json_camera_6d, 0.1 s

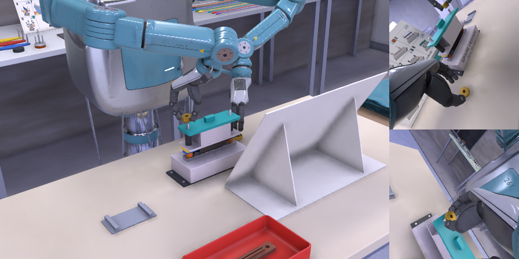R -20 -37 1281, 4 90 44, -84 -21 49, 23, tips 15 28 124, 24 66 126, 6 65 125. L 130 -20 1514, 3 89 45, 1 -45 89, 44, tips 15 -17 124, 23 -76 126, 7 -76 125. Base. Camera 713, -3 -90 -44
{"right": {"position": [-0.020, -0.037, 1.281], "rotation": [-0.535, 0.393, -0.748, -0.844, -0.209, 0.494], "gripper": 0.023, "thumb": [0.015, 0.028, 0.124], "index": [0.024, 0.066, 0.126], "middle": [0.006, 0.065, 0.125]}, "left": {"position": [0.130, -0.020, 1.514], "rotation": [-0.999, 0.022, 0.027, 0.014, -0.446, 0.895], "gripper": 0.044, "thumb": [0.015, -0.017, 0.124], "index": [0.023, -0.076, 0.126], "middle": [0.007, -0.076, 0.125]}, "base": [0.000, 0.000, 0.000]}

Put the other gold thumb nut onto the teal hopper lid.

{"right": {"position": [-0.019, -0.035, 1.282], "rotation": [-0.536, 0.392, -0.748, -0.844, -0.209, 0.495], "gripper": 0.007, "thumb": [0.017, 0.044, 0.120], "index": [0.022, 0.056, 0.123], "middle": [0.006, 0.060, 0.122]}, "left": {"position": [0.133, -0.008, 1.520], "rotation": [-0.999, 0.023, 0.027, 0.014, -0.446, 0.895], "gripper": 0.044, "thumb": [0.015, -0.017, 0.124], "index": [0.023, -0.076, 0.126], "middle": [0.007, -0.076, 0.125]}, "base": [0.000, 0.000, 0.000]}
